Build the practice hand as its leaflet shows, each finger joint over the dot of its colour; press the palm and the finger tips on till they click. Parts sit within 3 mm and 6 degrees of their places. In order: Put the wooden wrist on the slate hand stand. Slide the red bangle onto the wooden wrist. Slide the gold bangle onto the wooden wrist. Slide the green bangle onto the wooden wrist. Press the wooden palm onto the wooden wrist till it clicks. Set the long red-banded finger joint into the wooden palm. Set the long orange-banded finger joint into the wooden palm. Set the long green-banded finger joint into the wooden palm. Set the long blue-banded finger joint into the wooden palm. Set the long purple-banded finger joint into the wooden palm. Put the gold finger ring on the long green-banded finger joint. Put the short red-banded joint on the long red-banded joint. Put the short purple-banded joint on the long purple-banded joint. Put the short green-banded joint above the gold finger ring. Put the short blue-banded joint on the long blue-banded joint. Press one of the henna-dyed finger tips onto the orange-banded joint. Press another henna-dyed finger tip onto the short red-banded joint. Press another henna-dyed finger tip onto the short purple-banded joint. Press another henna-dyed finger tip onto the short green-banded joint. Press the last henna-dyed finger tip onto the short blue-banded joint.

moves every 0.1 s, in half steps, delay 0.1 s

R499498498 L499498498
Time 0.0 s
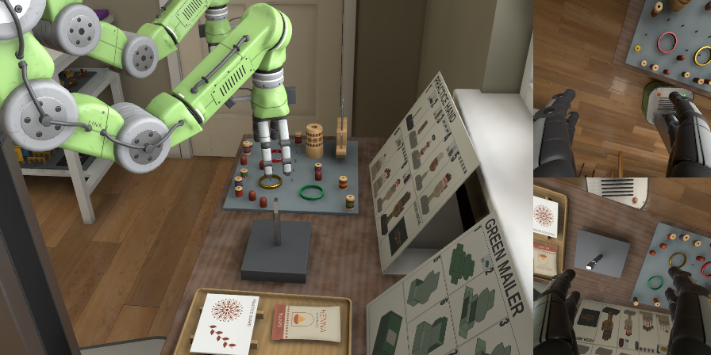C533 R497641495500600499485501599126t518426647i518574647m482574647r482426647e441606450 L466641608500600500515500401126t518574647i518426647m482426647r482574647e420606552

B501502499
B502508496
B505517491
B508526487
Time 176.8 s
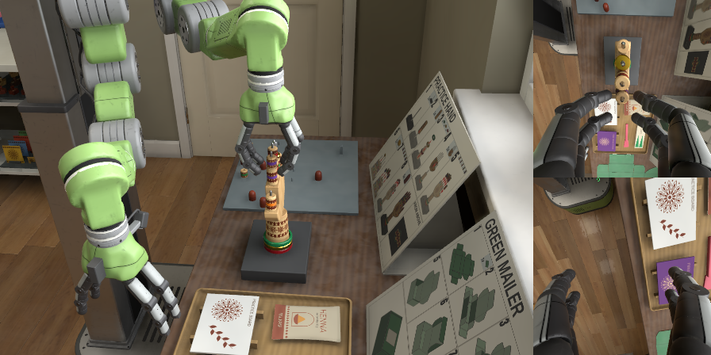C533 R438661409499600501594501466126t518426647i518574647m482574647r482426647e425624480 L497630465500600500599500486029t519522646i518478647m482478646r482522647e466586533

L497456505
L497444512t500502500i500498500m500498500r500502500
L492452531500498500500e495470517
L485470556500496500500r500502500
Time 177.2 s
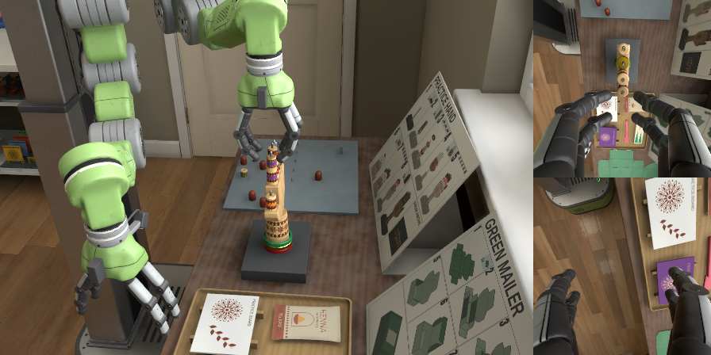C533 R438661409499600501594501466126t518426647i518574647m482574647r482426647e425624480 L496621465501600500599499486029t519523646i518477647m482477646r482522647e466581533

L481494582502494501500
L479516598502492501500
L478534600502488501500
L479548598503486503500
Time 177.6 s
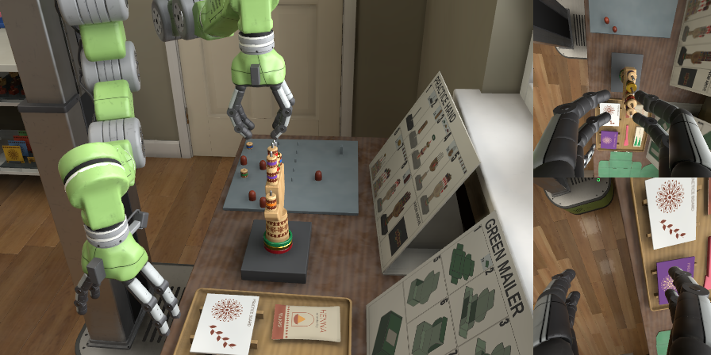C533 R438661409500600502594501466126t518426647i518574647m482574647r482426647e425624480 L493619481501600499599499490032t519524646i518476647m482476647r482524647e462584547

Re501502498 L480560592503486503500e468530583
L481566588504486501500e469538579
L480568586504486501500
L480570584504486501500
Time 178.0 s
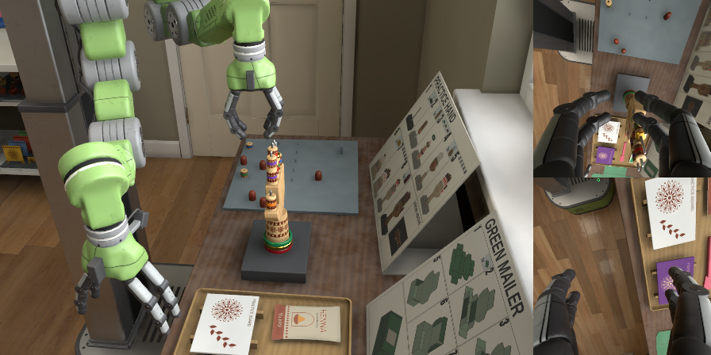C533 R438661409500600502594501466126t518426647i518574647m482574647r482426647e426624479 L489631500501600499600499500032t519524646i518476647m482476647r482524647e455594566

L482570584502486501500
L482572586502486501500
Re500498500 L482572586502486501500e465562569
L484570587502486501500
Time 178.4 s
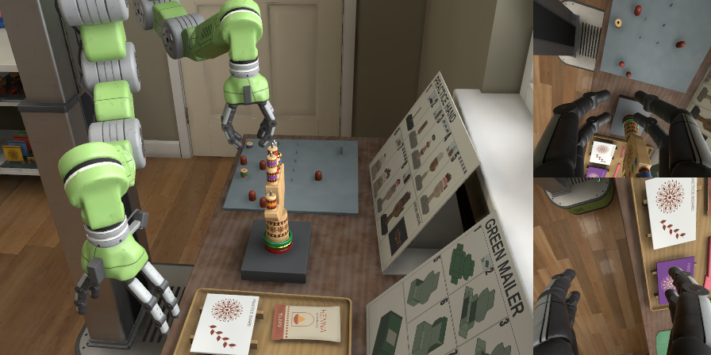C533 R438661409499600502594501466126t518426647i518574647m482574647r482426647e426625479 L485646518501600499599499511032t519524646i518476647m482476647r482524647e447607582

L484572587502486501500
L482572584502486501500
L483570582502486501500
L483566580502488501500
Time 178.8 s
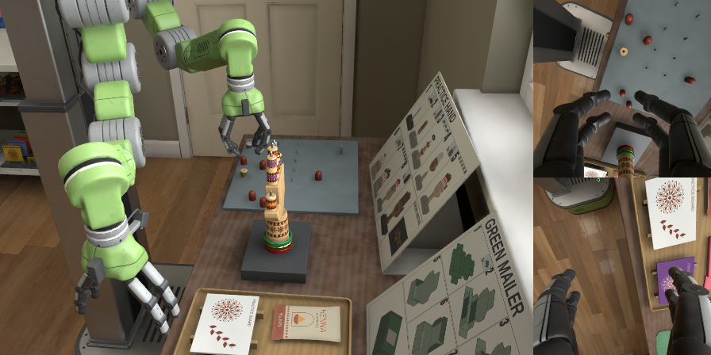C533 R438661409500600502594501466126t518426647i518574647m482574647r482426647e426624479 L482659534501600499598500520032t519524646i518476647m482476647r482524647e438619597

L485562575502488501500
L487554565500490500500
L490542553500492500500
L491532541
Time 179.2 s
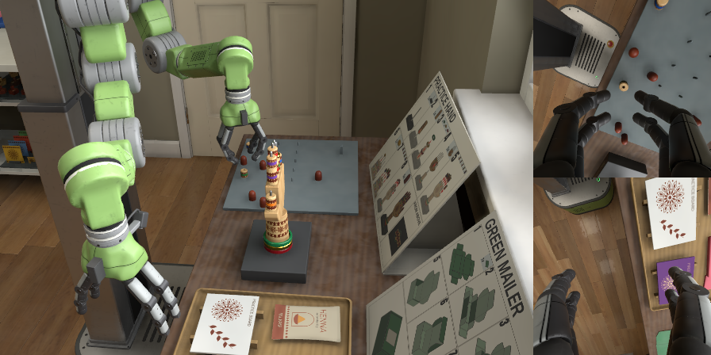C533 R438661409500600502594501466126t518426647i518574647m482574647r482426647e426624479 L479674552500600500595500530032t519524646i518476647m482476647r482524647e428625609

L492524529
L495514517
L498506508
hold
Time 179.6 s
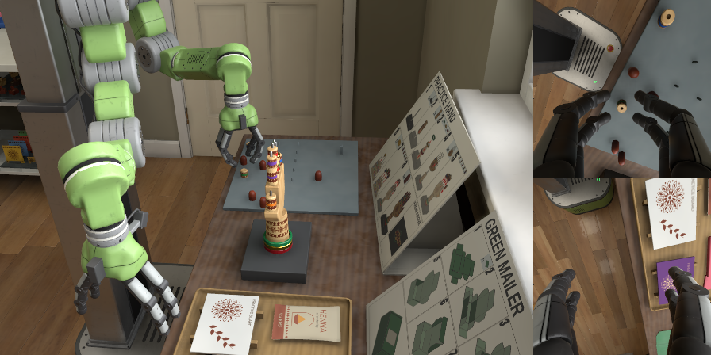C533 R438661409500600501594501466126t518426647i518574647m482574647r482426647e426624479 L477680559500600500595500532032t519524646i518476647m482476647r482524647e424626613

L499500502
hold
L499498502500498500500
hold
L499504502t500499500i500503499m500502499r500498499
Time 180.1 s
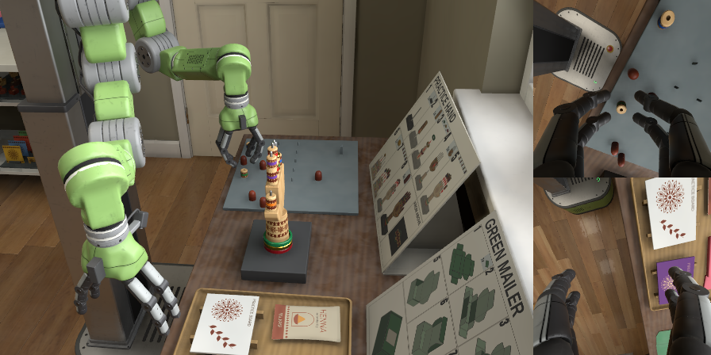C533 R438661409500600501594501466126t518426647i518574647m482574647r482426647e426624479 L477680559500600500595500532032t519524646i518476647m482476647r482524647e424626613

L499516502t500496499i500508498m500507498r500492498
L498524501t500499500i500502500m500501500r500498500
L498526501t500496499i500505499m500505499r500495499
L499524502t500501501i500497501m500498501r500503501
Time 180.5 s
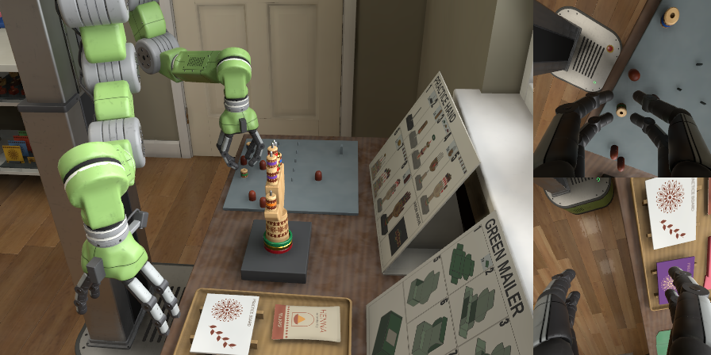C533 R438661409500600501594501466126t518426647i518574647m482574647r482426647e426624479 L477683559500600500595500532025t519522646i518480646m482480645r482520646e423627614

L500516500
L500508500
hold
hold
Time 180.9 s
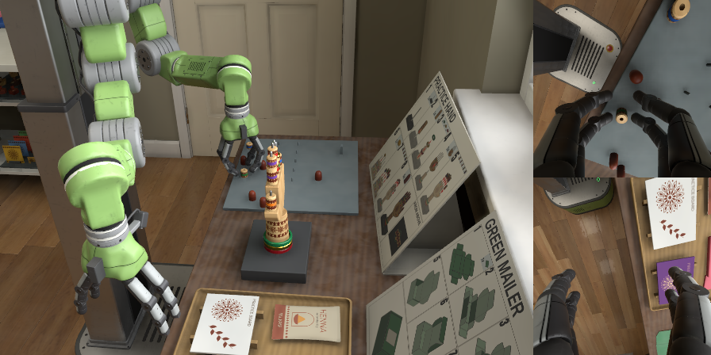C533 R438661409500600501594501466126t518426647i518574647m482574647r482426647e426624479 L477687559500600500595500532028t519523647i518478647m482478646r482522646e423629614

Lt500497500i500503500m500502500r500497500
Lt500495500i500505500m500504500r500495500
Lt500495500i500505500
Lt500495500i500505500m500504500r500495500
Lt500495500i500505500m500504500r500495500
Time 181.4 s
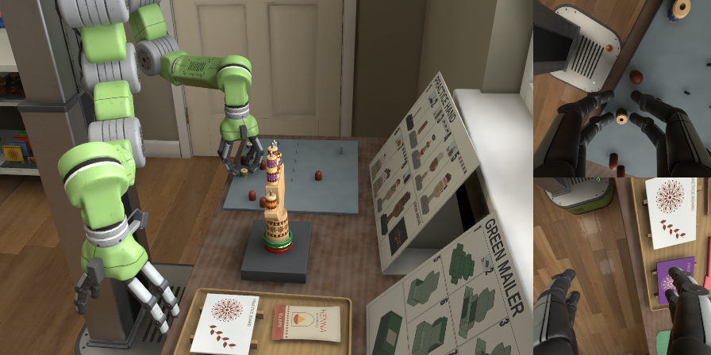C533 R438661409500600501594501466126t518426647i518574647m482574647r482426647e426624479 L477687559500600500595500532020t519518647i518482647m482481646r482519647e423629614

Lt500495500i500505500m500504500r500495500
Lt500495500i500505500m500504500r500495500
Lt500495500i500505500m500499500r500499500
Lt500495500i500505500m500499500r500500499
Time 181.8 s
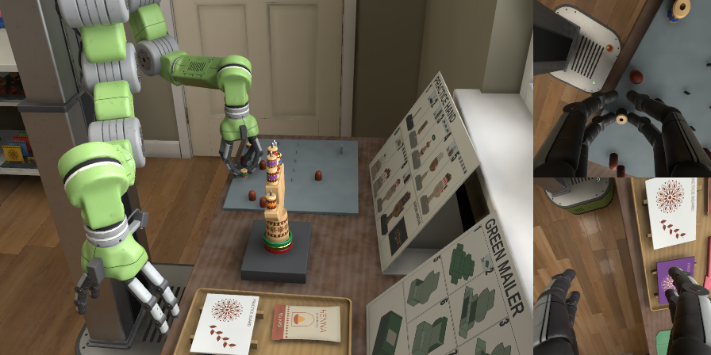C533 R438661409500600501594501466126t518426647i518574647m482574647r482426647e426624479 L477687559500600500595500532009t519512647i518487647m482484647r482515647e423629614

Lt500495500i500505500
Lt500495500i500505500
Lt500498499i500503499m500504499r500497499
Lt500496497i500507496m500509497r500491497
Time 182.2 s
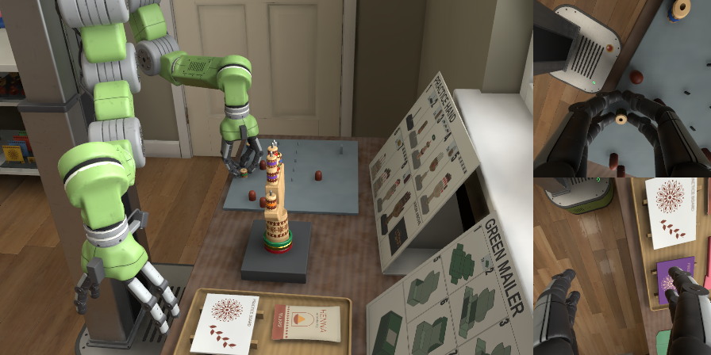C533 R438661409500600501594501466126t518426647i518574647m482574647r482426647e426624479 L477687559500600500595500532000t519506647i518492647m482483647r482515646e423629614

Lt500493495i500512493m500513495r500487495
Lt500492496m500513495r500487495
hold
hold
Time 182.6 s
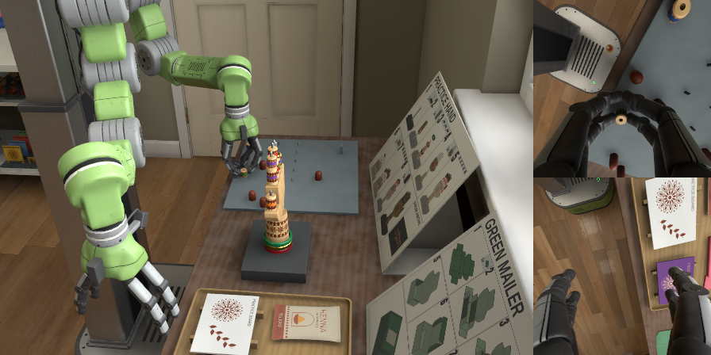C533 R438661409500600501594501466126t518426647i518574647m482574647r482426647e426624479 L477687559500600500595500532000t519506646i518494645m482485646r482513646e423629614

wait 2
L499492502
L499480502
L500464500
L504448493
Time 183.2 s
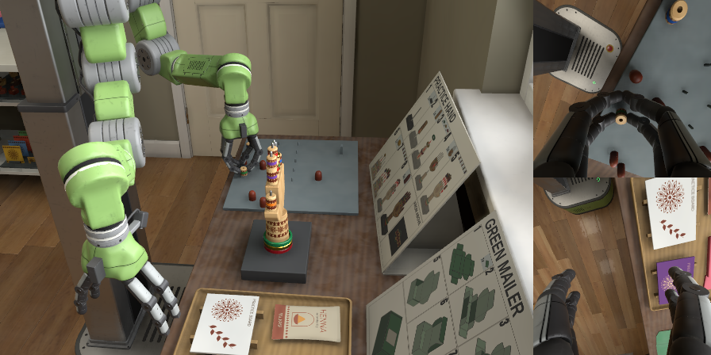C533 R438661409500600501594501466126t518426647i518574647m482574647r482426647e426624479 L477685559500600500595500532000t519505646i518494645m482485646r482513646e423628614

L509434473500504500500
L515426452500506500500
L521424435500508500500
L524428424502512501500
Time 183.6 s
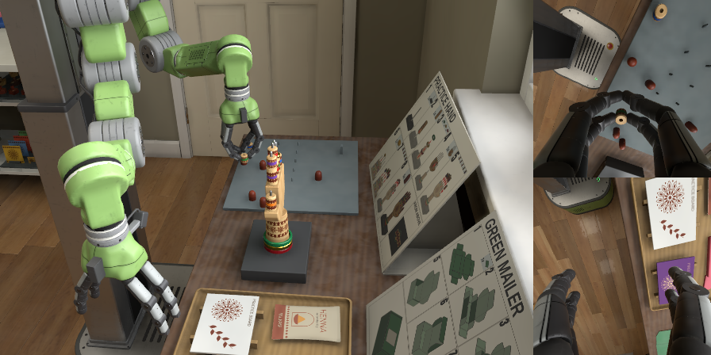C533 R438661409500600501594501466126t518426647i518574647m482574647r482426647e426624479 L479671553501600500595500530000t519505646i518494645m482485646r482513646e428625609

L525430420499514502500
L526432418499516502500
L525432420500518500500
L525432420498518499500
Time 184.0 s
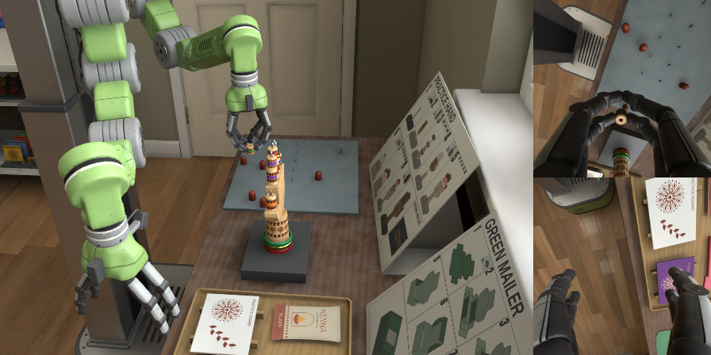C533 R438661409499600501594501466126t518426647i518574647m482574647r482426647e426624479 L485656536500600501598500520000t519505646i518494645m482485646r482513646e441616594

L525434420498518499500
L523434419498518499500
L523432419498518499500
L523432419498516499500
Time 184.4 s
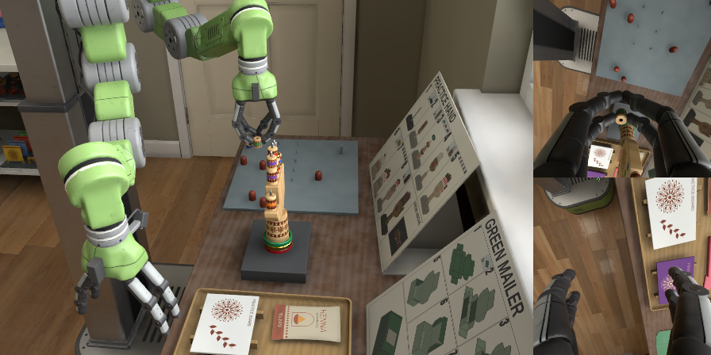C533 R438661409499600501594501466126t518426647i518574647m482574647r482426647e426624479 L490642517500600501600500506000t519505646i518494645m482485646r482513646e451604578

L522432423498516499500
L522432425498518499500
L518440430497516497500e526436439
L517452436497512497500
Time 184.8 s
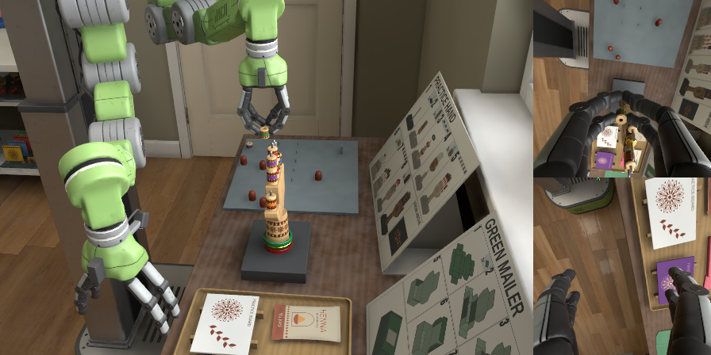C533 R438661409499600501594501466126t518426647i518574647m482574647r482426647e425624480 L495627500499600502600501494000t519505646i518494645m482485646r482513646e459590562

L513468443496510499500
L513482450498508499500
L511492468
L504498485
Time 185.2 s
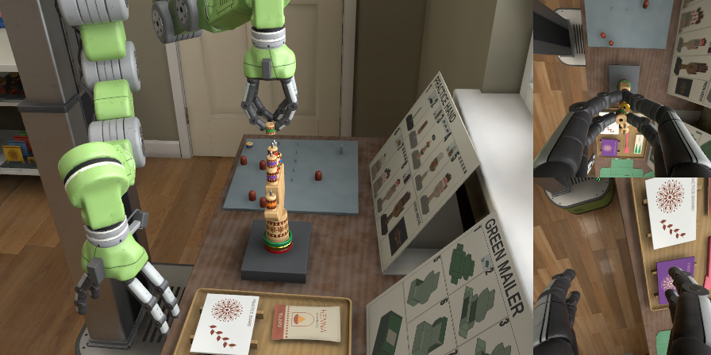C533 R438661409499600501594501466126t518426647i518574647m482574647r482426647e425624480 L499619487500600501599500485000t519505646i518494645m482485646r482513646e464580550

hold
hold
hold
hold
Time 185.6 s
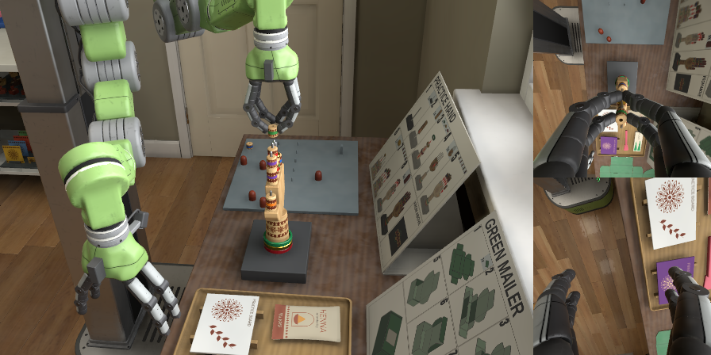C533 R438661409499600501594501466126t518426647i518574647m482574647r482426647e425624480 L499619484500600501599500485000t519505646i518494645m482485646r482513646e464580549

L499506502
L501514502499500502500
L501514504
L499508504
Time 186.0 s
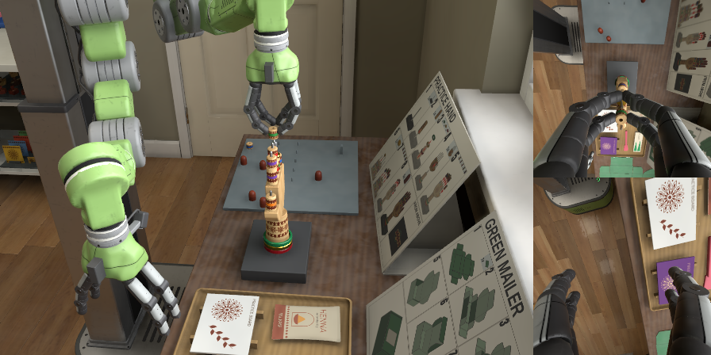C533 R438661409499600501594501466126t518426647i518574647m482574647r482426647e425624480 L500620484500600501599500485000t519505646i518494645m482485646r482513646e465581549

L497506503
L497504503
hold
L499500502
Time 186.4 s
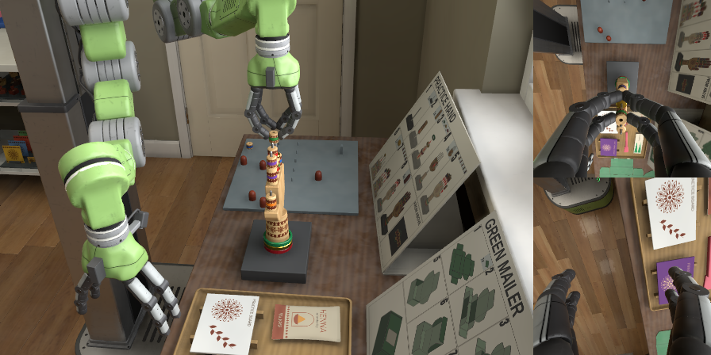C533 R438661409499600501594501466126t518426647i518574647m482574647r482426647e425624480 L500622484499600500599501485000t519505646i518494645m482485646r482513646e465583549

hold
hold
hold
L497508503
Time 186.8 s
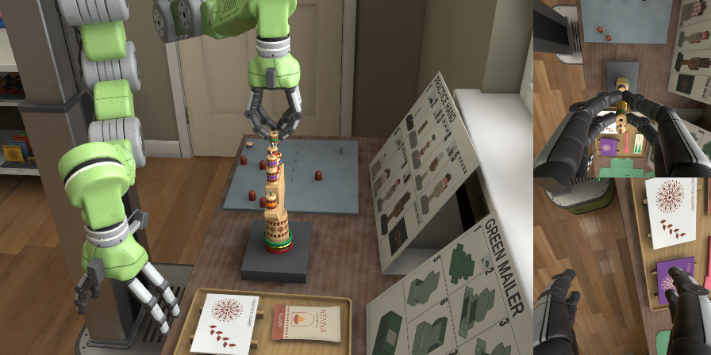C533 R438661409499600501594501466126t518426647i518574647m482574647r482426647e425624480 L500622484499600500599501485000t519505646i518494645m482485646r482513646e465583549

L497518503
L497524503
L499526502
L499520502
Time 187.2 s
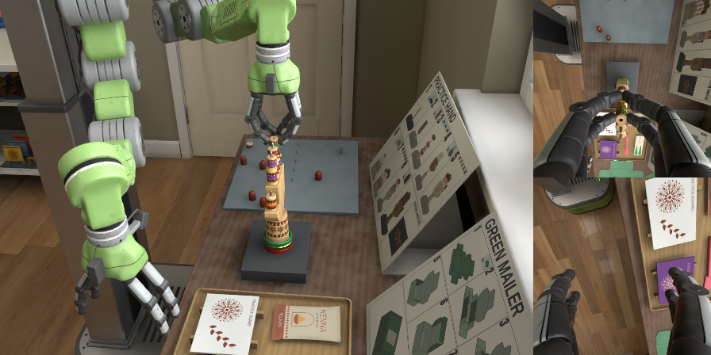C533 R438661409499600501594501466126t518426647i518574647m482574647r482426647e425624480 L500626485499600501599501485000t519505646i518494645m482485646r482513646e464585549

L499512502t500493497
Lt500499498i500504497m500508497r500493497
Lt500509500i500492500m500499499r500502500
Lt500516501i500485501m500494500r500509501
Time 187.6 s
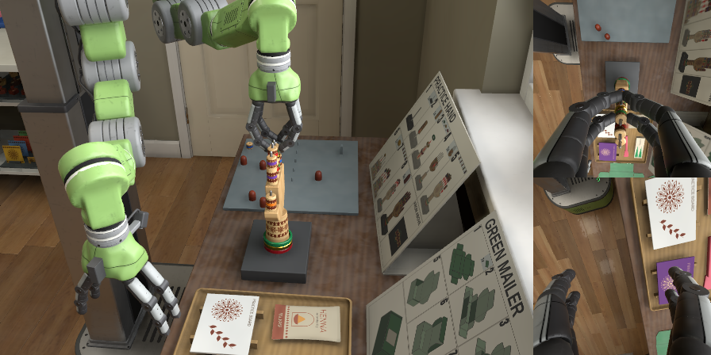C533 R438661409499600501594501466126t518426647i518574647m482574647r482426647e425624480 L500629484499600500599501485000t519506646i518494645m482485646r482513646e465588549

Lt500515502i500484502m500493501r500510501
Lt500509501m500494501
L497498503r500503500
Lm500499500
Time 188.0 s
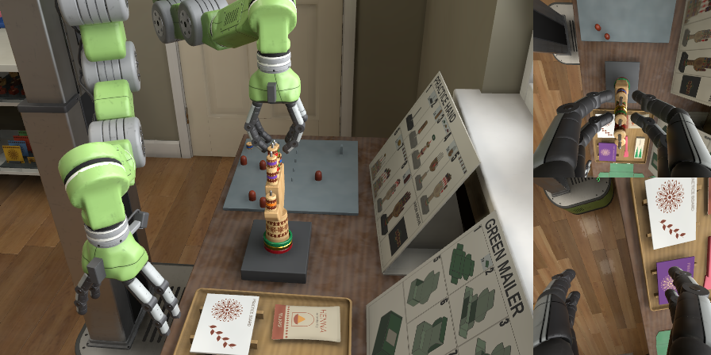C533 R438661409499600501594501466126t518426647i518574647m482574647r482426647e425624480 L500629484499600500599501485026t519522647i518479646m482478647r482522647e465588549

hold
hold
L499488502
L497476503
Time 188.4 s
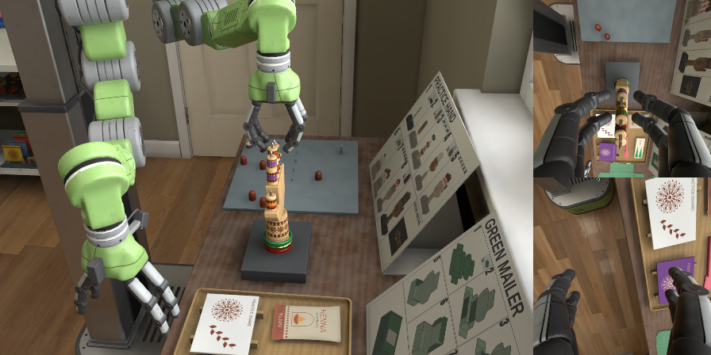C533 R438661409499600501594501466126t518426647i518574647m482574647r482426647e425624480 L500629484499600500599501485029t519523647i518477647m482477647r482523647e464588549

L497460505
L497454510t500502500i500498500m500498500r500502500
L497468526500502500500
L494490546500508500500
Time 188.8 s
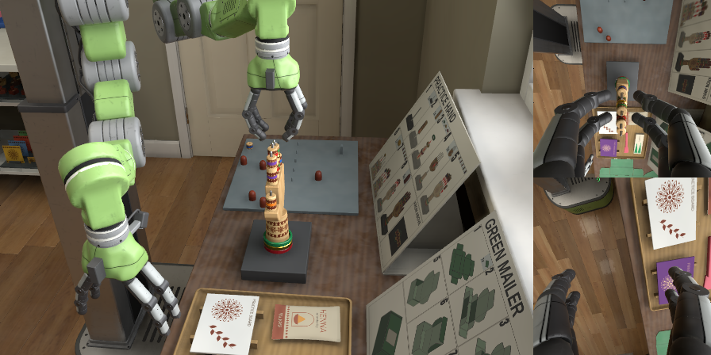C533 R438661409499600501594501466126t518426647i518574647m482574647r482426647e425624480 L500622485499600500599501485030t519523647i518477647m482477647r482523647e464583550

L493520566500512500500
L491540580500516500500
L489554590502520501500
Re501498498 L488560592502524501500e471558571
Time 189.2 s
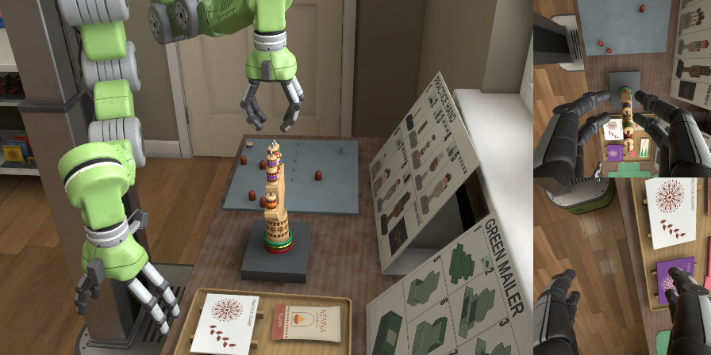C533 R438661409499600502594501466126t518426647i518574647m482574647r482426647e425624480 L499625498500600499597500477033t519525647i518476647m482475647r482524647e461587561

L488564592502524501500
L488562592502524501500
L488558594502526501500
L487556596502526501500
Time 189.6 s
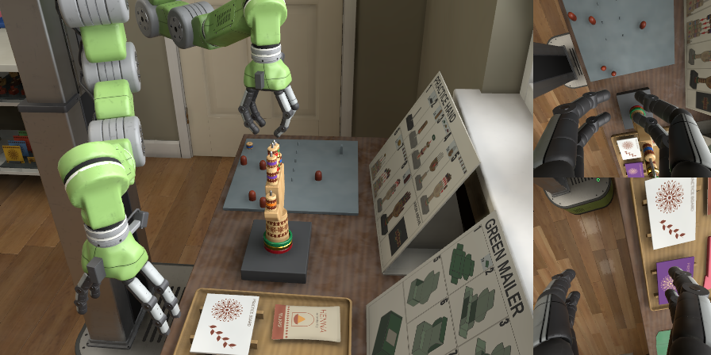C533 R438661409500600502594501466126t518426647i518574647m482574647r482426647e425624480 L496638517500600499592500461033t519525647i518476647m482475647r482524647e453599577

L485554595502526501500
L485554595502526501500
L485554597502526499500
L483554597502524499500
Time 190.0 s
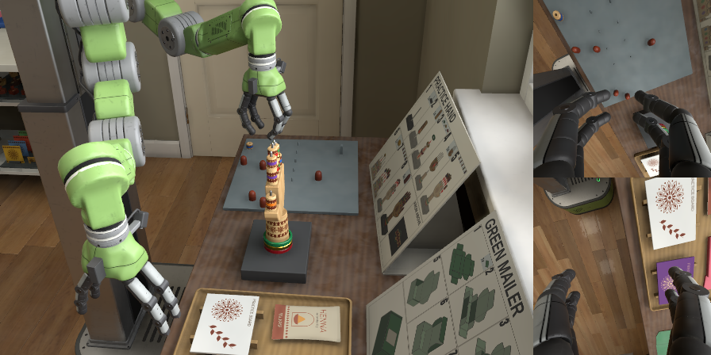C533 R438661409500600502594501466126t518426647i518574647m482574647r482426647e425624480 L494650538500600499582500443033t519525647i518476647m482475647r482524647e444608592

L483552597502524501500
L483552597502524501500
L483552597502526501500
L483554595502526501500
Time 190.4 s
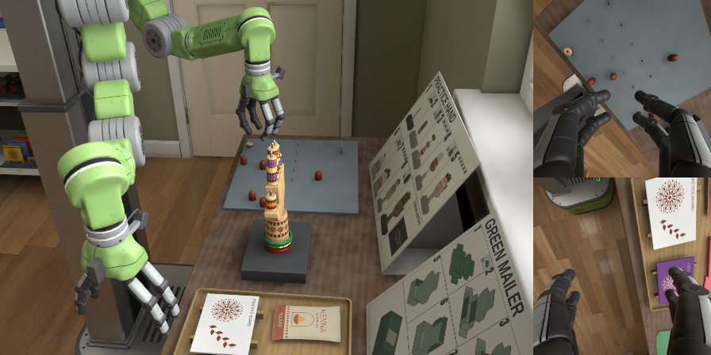C533 R438661409500600502594501466126t518426647i518574647m482574647r482426647e425624479 L491661559500600499571499429033t519525647i518476647m482475647r482524647e431613605

L486552593502524499500
L486550592502524499500
L488546584501522498500
L489540574500516500500
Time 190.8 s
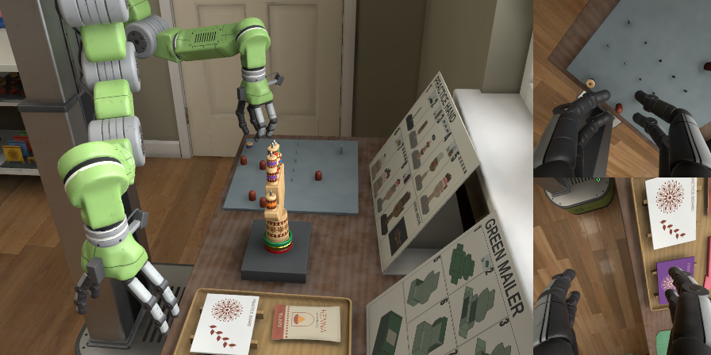C533 R438661409500600501594501466126t518426647i518574647m482574647r482426647e425624479 L488672579500600500556500417033t519525647i518476647m482475647r482524647e417614609

L491532560502512501500
L494524546502510499500
L498516532
L497510520
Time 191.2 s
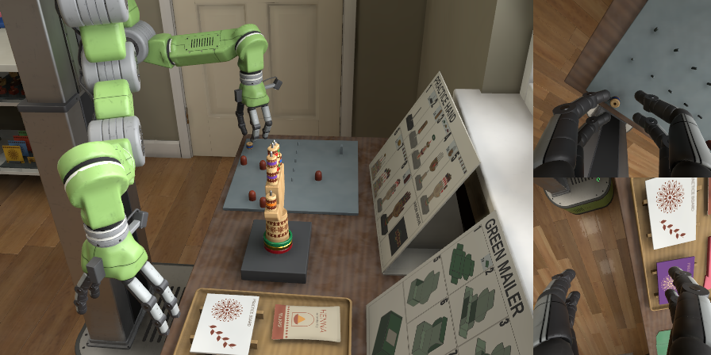C533 R438661409500600501594501466126t518426647i518574647m482574647r482426647e425624480 L486679592500600499547499412033t519525647i518476647m482475647r482524647e410617606

L497506510
hold
Le506558500
Le506558500
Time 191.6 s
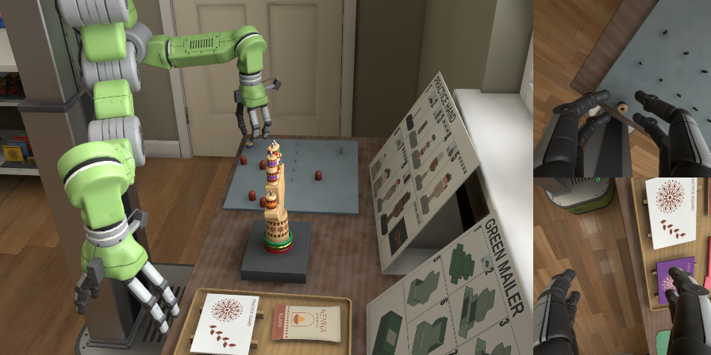C533 R438661409500600501594501466126t518426647i518574647m482574647r482426647e425624480 L485681595501600500547500411033t519525647i518476647m482475647r482524647e409617605

Le506558502
Le506558502
L500500500
Le506560500
L502500501
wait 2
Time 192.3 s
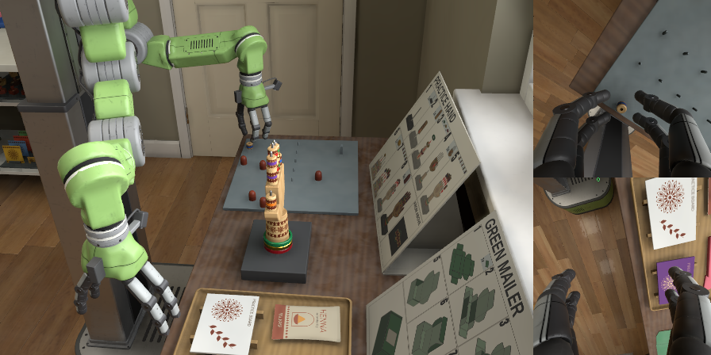C533 R438661409500600501594501466126t518426647i518574647m482574647r482426647e425624480 L486681594501600500547500411033t519525647i518476647m482475647r482524647e409617605

hold
L499510502t500498499i500503499m500503499r500497499e500510500
L499520502t500494498i500508498m500508498r500492498
L499526502t500499500i500502500m500502500r500498500
L500528500t500496499i500505499m500505499r500495499
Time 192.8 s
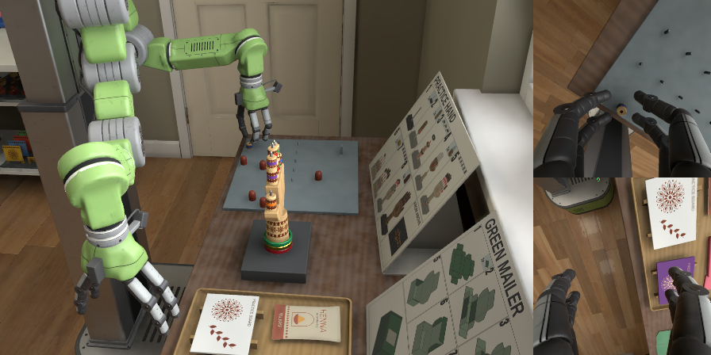C533 R438661409500600501594501466126t518426647i518574647m482574647r482426647e425624479 L486683594501600500547500411028t519522646i518478646m482478646r482522646e410619605

L498522499t500502501i500497501m500497501r500503501
L499512502t500501501
L499506502500500500500
hold
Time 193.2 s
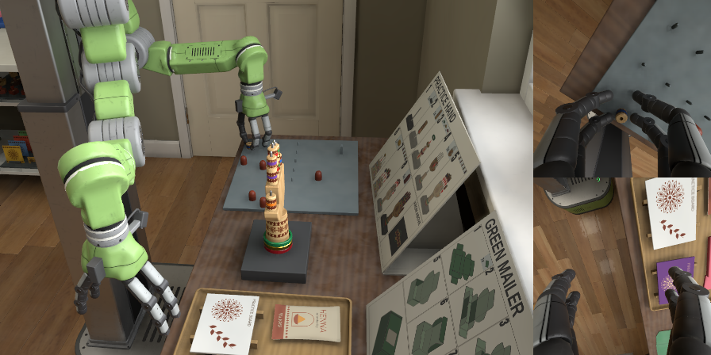C533 R438661409500600501594501466126t518426647i518574647m482574647r482426647e426624479 L486688594500600500547500412027t519522646i518479646m482479646r482521646e410620605

hold
Lt500497500i500502500m500502500r500498500
Lt500495500i500504500m500505500r500496500
Lt500495500i500505500r500496500
Lt500495500i500505500m500505500r500496500
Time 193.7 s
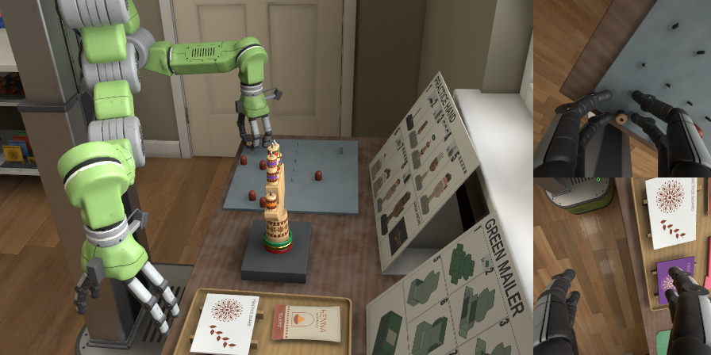C533 R438661409500600501594501466126t518426647i518574647m482574647r482426647e426624479 L486688594500600500547500411024t519520647i518479646m482479646r482521646e410621605

Lt500495500i500505500m500505500r500496500
Lt500495500i500505500m500505500r500496500
Lt500495500i500505500m500505500r500496500
Lt500495500i500505500m500501500r500501500
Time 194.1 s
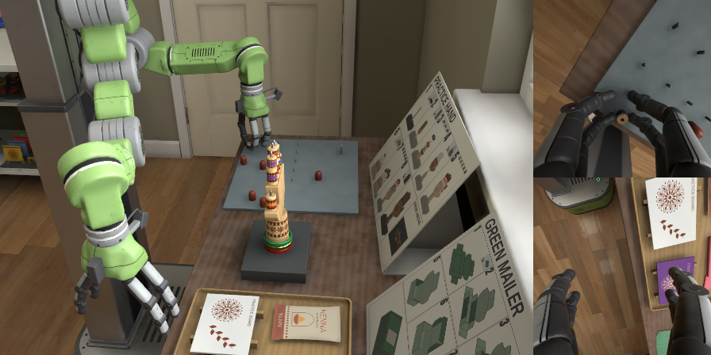C533 R438661409500600501594501466126t518426647i518574647m482574647r482426647e426624479 L486688594500600500547500411012t519513647i518485646m482485647r482516646e410621605

Lt500495500i500505500m500499500r500501500
Lt500495500i500505500
Lt500495500i500505500
Lt500497500i500505500
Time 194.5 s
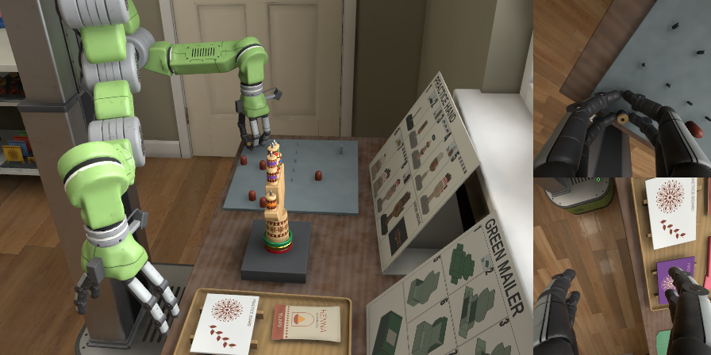C533 R438661409500600501594501466126t518426647i518574647m482574647r482426647e426624479 L486688594500600500547500411000t519507647i518491647m482485647r482517647e410621605

Lt500497498i500504498m500506498r500495498
Lt500493496i500510495m500512496r500489496
Lt500490495i500514493m500516494r500485495
hold
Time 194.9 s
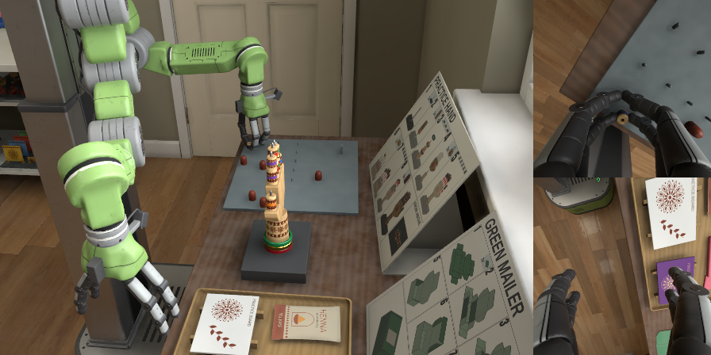C533 R438661409500600501594501466126t518426647i518574647m482574647r482426647e426624479 L486688594500600500547500411000t519505646i518493646m482486646r482516646e410621605

Lr500486495
hold
hold
L499490502
